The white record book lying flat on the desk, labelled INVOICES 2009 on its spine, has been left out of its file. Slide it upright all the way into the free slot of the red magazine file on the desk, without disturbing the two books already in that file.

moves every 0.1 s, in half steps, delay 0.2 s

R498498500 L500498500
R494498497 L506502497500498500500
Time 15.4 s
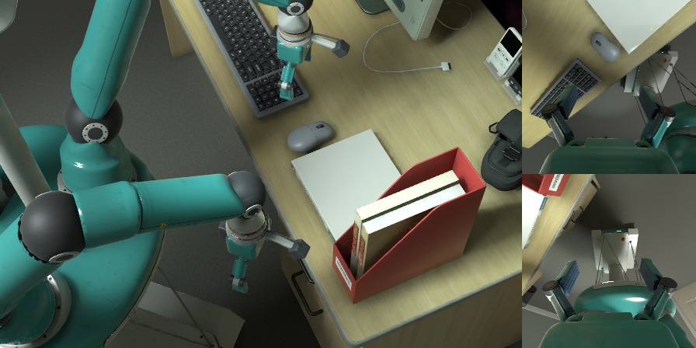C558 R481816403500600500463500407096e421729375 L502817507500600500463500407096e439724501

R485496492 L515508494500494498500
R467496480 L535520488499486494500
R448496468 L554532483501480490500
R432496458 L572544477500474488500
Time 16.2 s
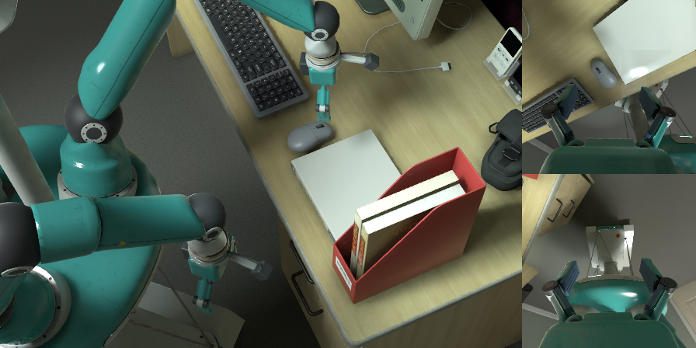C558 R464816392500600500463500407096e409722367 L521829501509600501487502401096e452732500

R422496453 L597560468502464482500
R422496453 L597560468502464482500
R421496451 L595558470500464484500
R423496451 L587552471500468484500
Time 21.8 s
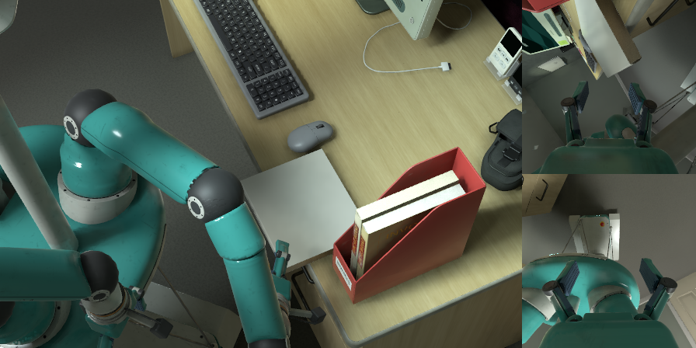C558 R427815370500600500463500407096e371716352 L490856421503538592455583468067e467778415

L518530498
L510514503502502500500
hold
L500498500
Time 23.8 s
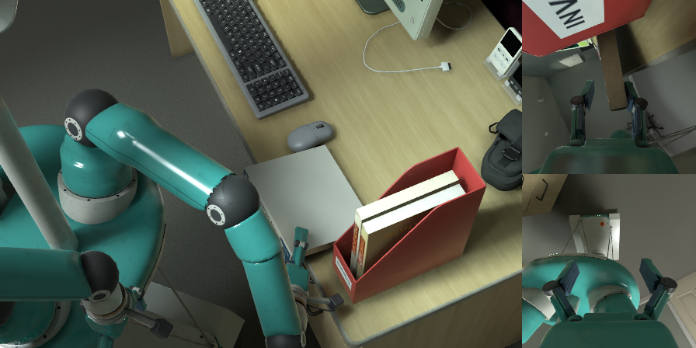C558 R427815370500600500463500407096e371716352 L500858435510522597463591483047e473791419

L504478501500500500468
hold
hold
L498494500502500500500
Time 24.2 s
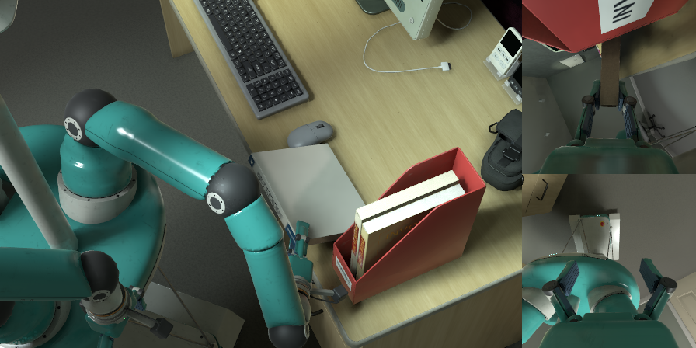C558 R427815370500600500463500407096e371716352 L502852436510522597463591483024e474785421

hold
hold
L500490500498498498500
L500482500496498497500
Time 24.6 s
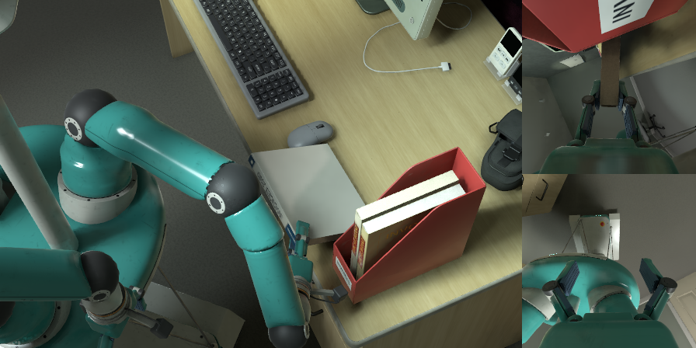C558 R427815370500600500463500407096e371716352 L502852436510522597463591483024e474784421

L498472500489496493500
L496462500485494490500
L498450500478490487500
L498440500474488485500
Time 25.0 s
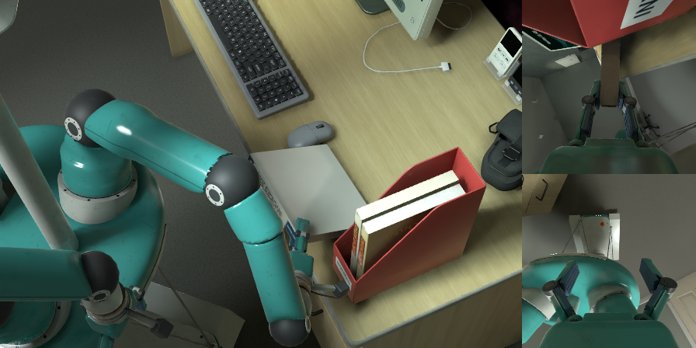C558 R427815370500600500463500407096e371716352 L502849436509528596466591477024e474780422

L498434498472486483500
L496436499472486483500
L498438500472488483500
L498438500471488481500
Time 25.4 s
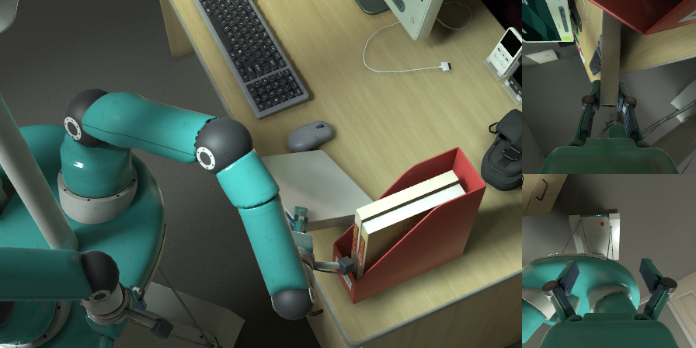C558 R427815370500600500463500407096e371716352 L501837436505547588479587455024e472763429

L498440500471486481500
L498444500472488483500
L498448500472488483500
L498446500469488482500
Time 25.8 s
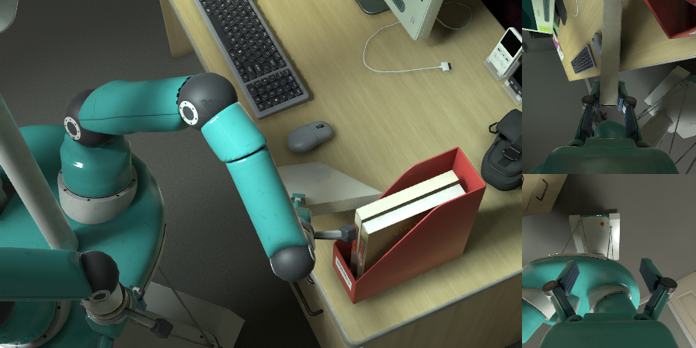C558 R427815370500600500463500407096e371716352 L501825436504565576495576435024e467746439

L500442500471488481500
L498436500474488483500
L498426500476486483500
L500416498473486481500
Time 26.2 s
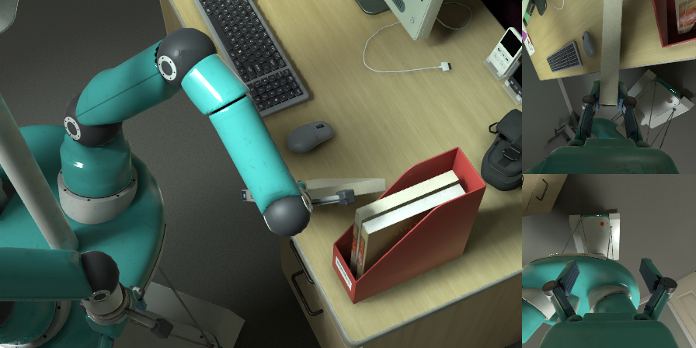C558 R427815370500600500463500407096e371716352 L501815436508581558510558419024e460734451

L500408500475488481500
L500406500476490483500
L500400500476488483500
L500396500473488481500
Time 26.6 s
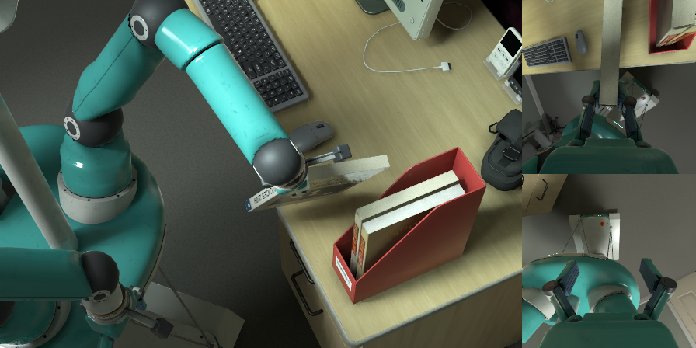C558 R427815370500600500463500407096e371716352 L501798436513590541524537410024e450724463

L500398498473488481500
L501404496476490483500
L505414489480490486500
L508422483484492488500
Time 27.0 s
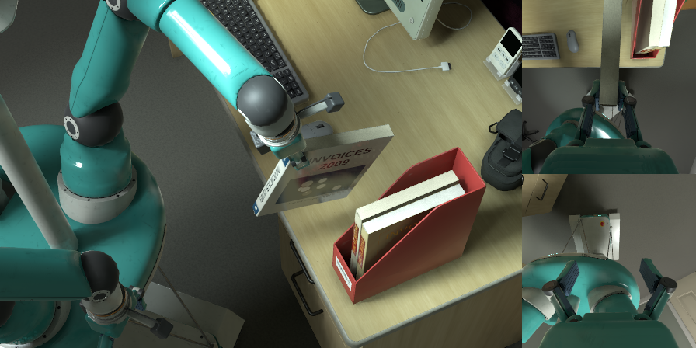C558 R427815370500600500463500407096e371716352 L501778436521595522535514407024e440719474

L511432474489496491500
L512444470493498495500
L516454464
L515460460
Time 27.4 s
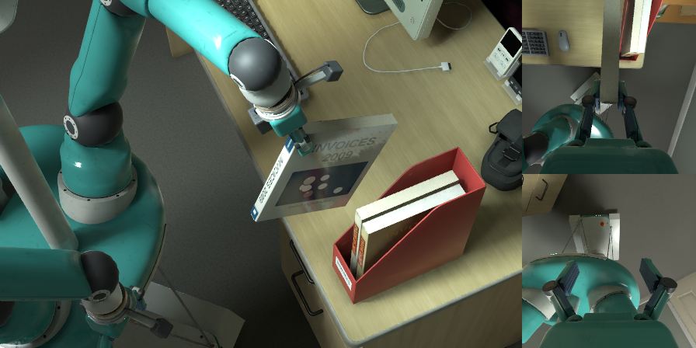C558 R427815370500600500463500407096e371716352 L504763432526596513540501408024e437718475

L514466466
L511472474500500496500
R498496500 L508478483
L502484488
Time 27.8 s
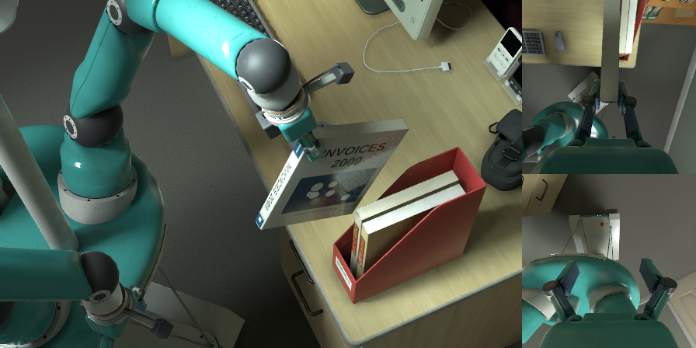C558 R427815370500600500463500407096e371716352 L507756424526596512540501408024e442720467

hold
hold
L498492502
hold
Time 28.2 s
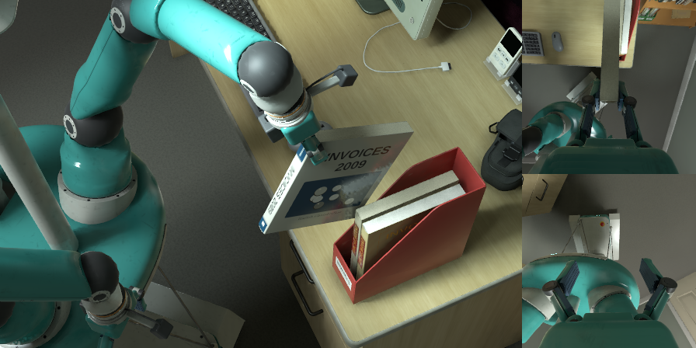C558 R427815370500600500463500407096e371716352 L508755422527596512540500408024e443721463

L500492500
L506488503502500498500
L515484508
L530478512
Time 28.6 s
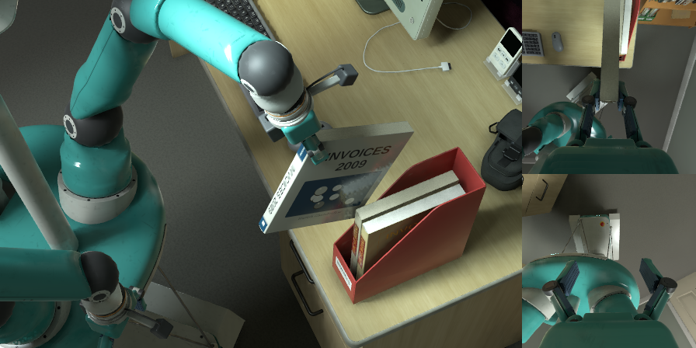C558 R427815370500600500463500407096e371716352 L508754422527596512540500408024e443721463

L542476513
L542478511502498498500
L533482504
L523488493
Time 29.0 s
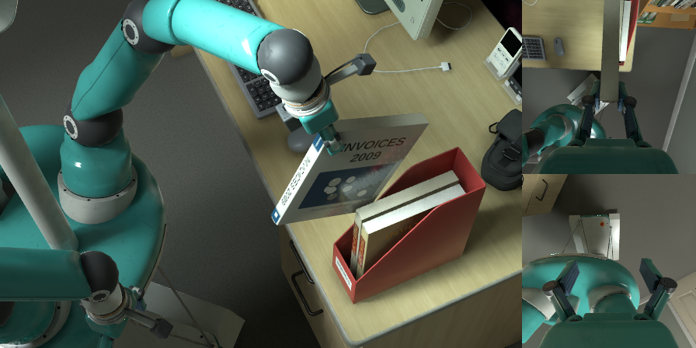C558 R427815370500600500463500407096e371716352 L515751424527596512540500409024e448723460

L516494486
L510496487
L505494489
hold
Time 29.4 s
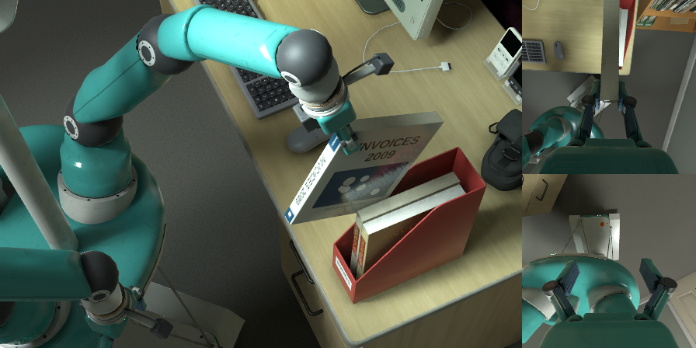C558 R427815370500600500463500407096e371716352 L521751423527595513541501409024e453728453

L498492498
hold
hold
L500500502
L504508503
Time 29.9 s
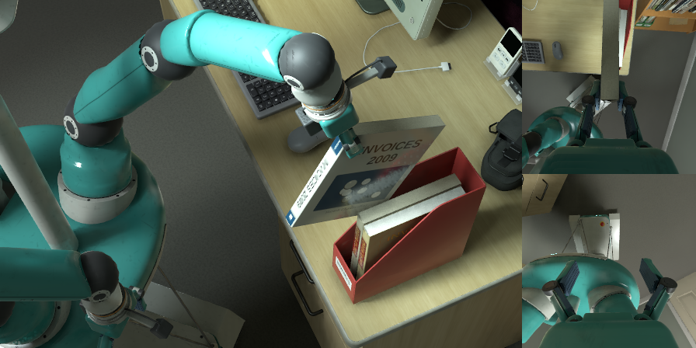C558 R427815370500600500463500407096e371716352 L521751422527595513541501409024e454729452

L509518505
L513526506
L517530508
L522530511
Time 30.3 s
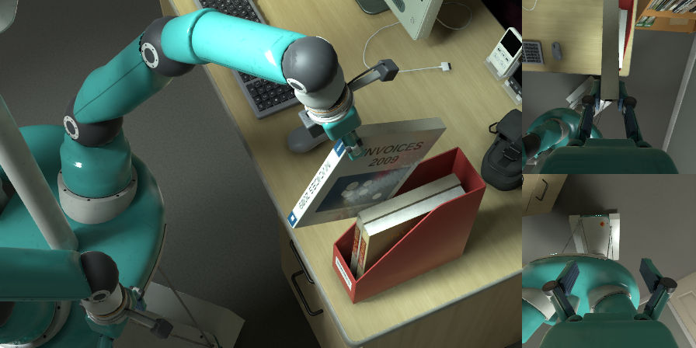C558 R427815370500600500463500407096e371716352 L523754422527595513541501409024e454729454

L528532517
L533534522
L537534526500502498500
L539532525
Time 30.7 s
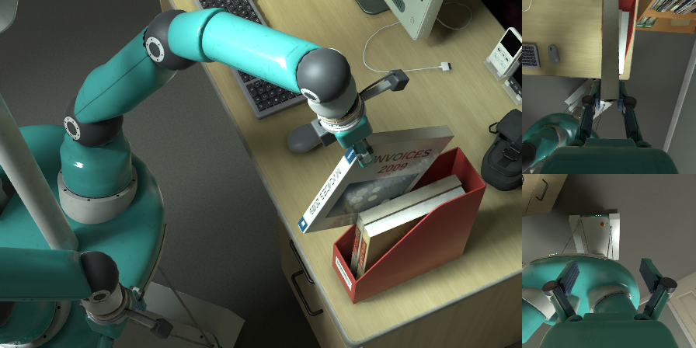C558 R427815370500600500463500407096e371716352 L528762425527595513541501409024e456729457

L539532525
L537534522
L524534517501500496500
L511532511503500494500
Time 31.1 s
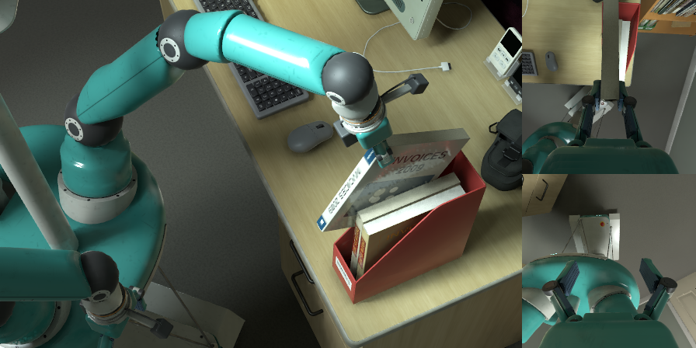C558 R427815370500600500463500407096e370716352 L537771430527595512540500408024e460732459

L497526504505500489500
L490522499506498485500
L488520498508498483500
L490520497510500481500
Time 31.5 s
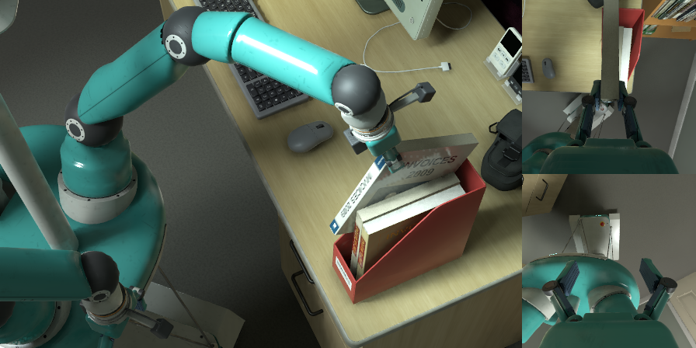C558 R427815370500600500463500407096e371716352 L540780432531594513540500408024e461732462

L490520497508500481500
L490520497508500481500
L492520497508500483500
L494520497508500483500
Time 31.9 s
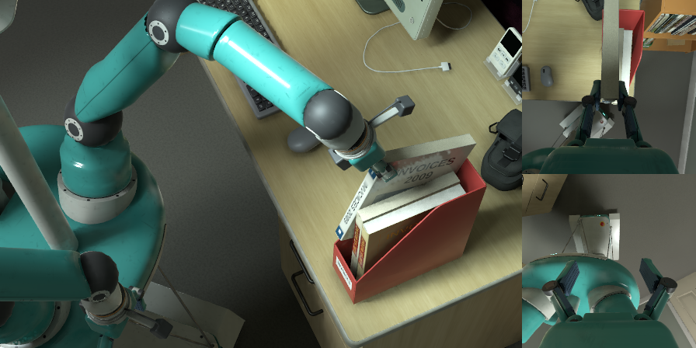C558 R427815370500600500463500407096e371716352 L538786432544588519540500408024e455728465

L494520499508498483500
L494518499508498483500
L496514499506500485500
L498508498503500490500
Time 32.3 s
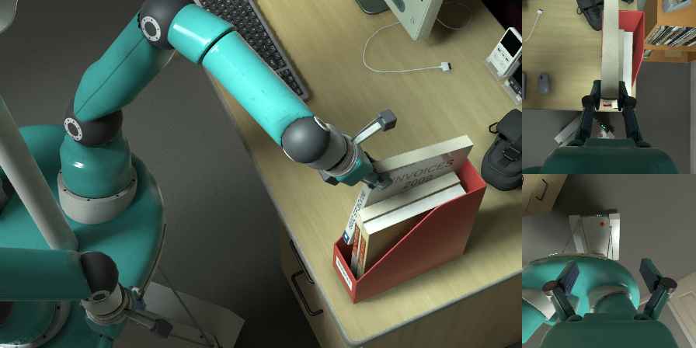C558 R427815370500600500463500407096e371716352 L536791431555580524540500408024e453726465

L498500498501500494500
hold
L500492500
hold
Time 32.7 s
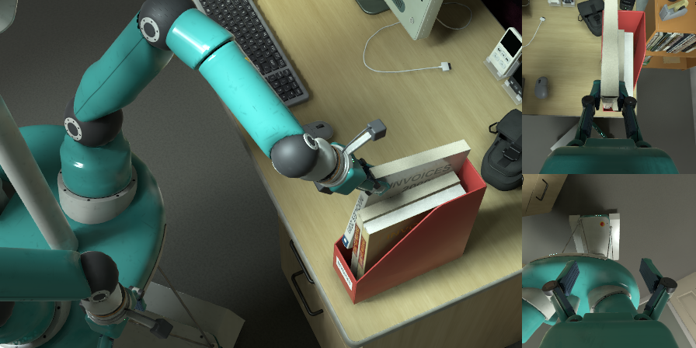C558 R427815370500600500463500407096e371716352 L535795431560576526540500408024e453726464

hold
L498500500501500496500
L496508500501500494500
L494520499503500492500
L492524497505498489500
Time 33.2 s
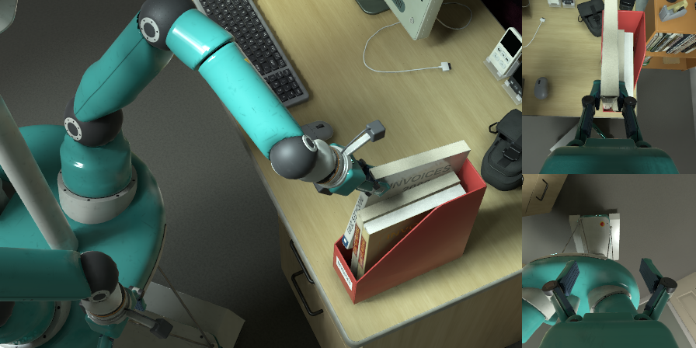C558 R427815370500600500463500407096e371716352 L535795430561575526540500408024e453726464

L483520494504498487500
L475512491506500485500
L464506486508500481500
L457502481510500481500
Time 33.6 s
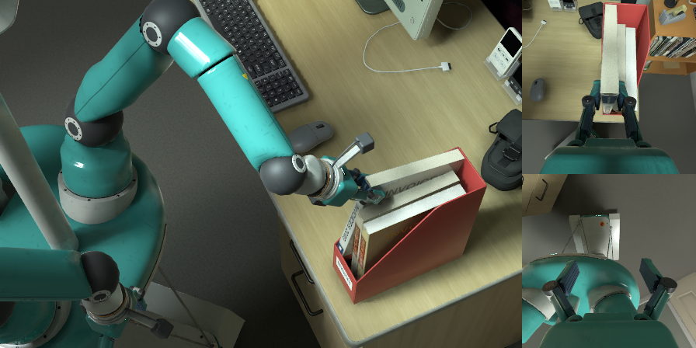C558 R427815370500600500463500407096e371716352 L533801430566570529540500409024e454727462

L457500481510500481500
L458502483508500481500
L464510486508500483500
L474520489506500485500
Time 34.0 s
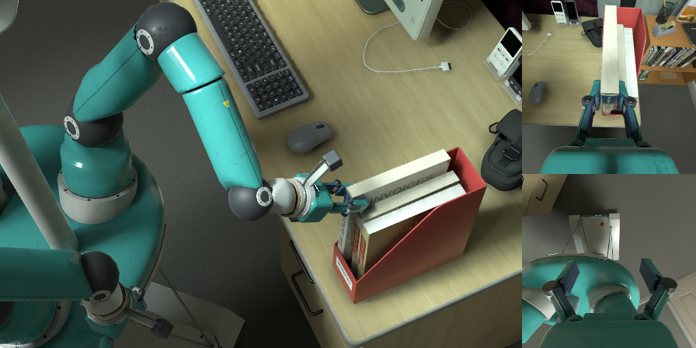C558 R427815370500600500463500407096e371716352 L525803426576557533540500408024e452726458

L485532494506500487500
L490536497505500489500
L494538501505500491500
L496536500505498491500
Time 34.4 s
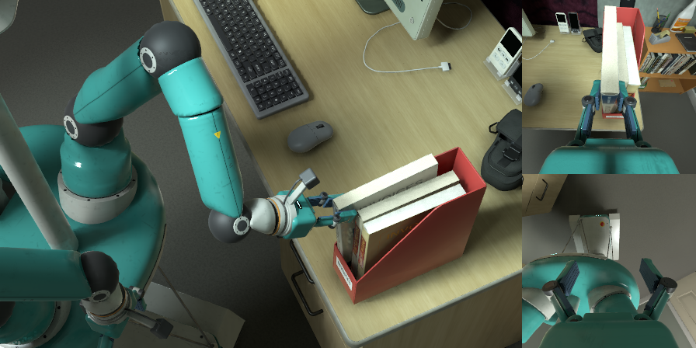C558 R427815370500600500463500407096e371716352 L521809424581546535540500408024e454729451

L498532502
L498524502503500496500
L496512500
L496504500
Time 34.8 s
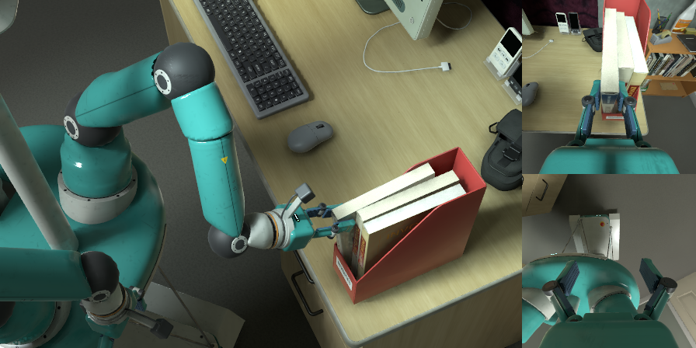C558 R427815370500600500463500407096e371716352 L521818425583542536540500408024e459735445

hold
L496496500
hold
hold
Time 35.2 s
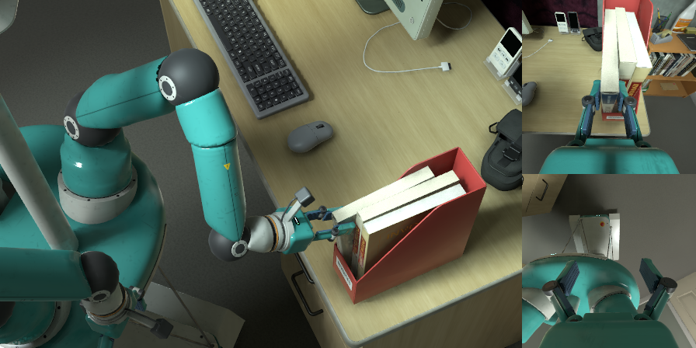C558 R427815370500600500463500407096e371716352 L521820425584541536540500408024e460737444

L496496499500500500516
hold
hold
hold
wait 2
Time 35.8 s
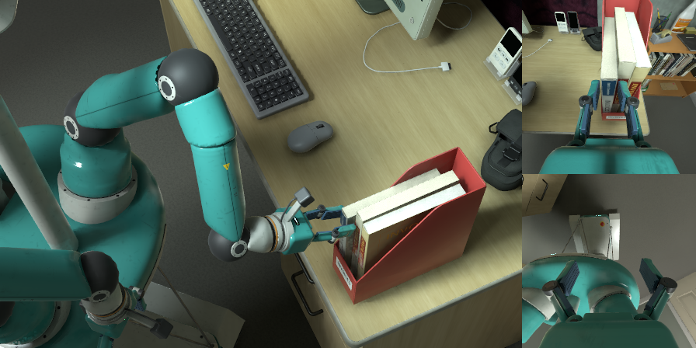C558 R427815370500600500463500407096e371716352 L521820424584541536540500408036e460737443

L494498501
L486500498
L480506499
L475518507
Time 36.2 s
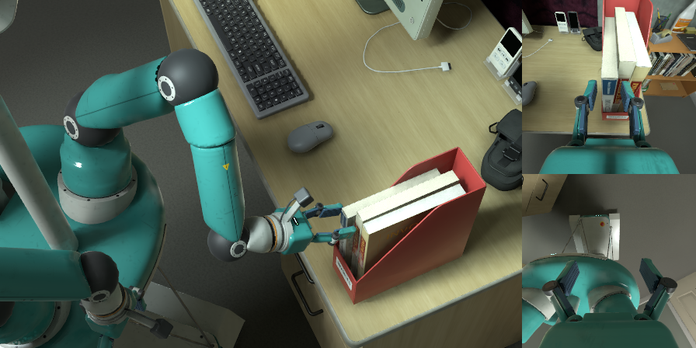C558 R427815370500600500463500407096e371716352 L520820424584541536540500408040e460737443

L478526519
L489528528
L503522528
L515510522
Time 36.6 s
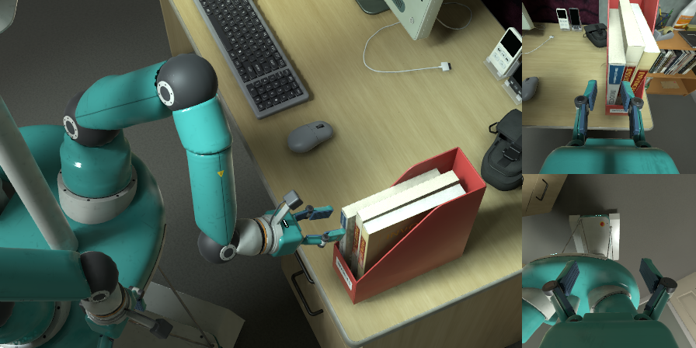C558 R427815370500600500463500407096e371716352 L516824426584541536540500408040e460738441

L520500516
L519498510
L509494505
L494490499
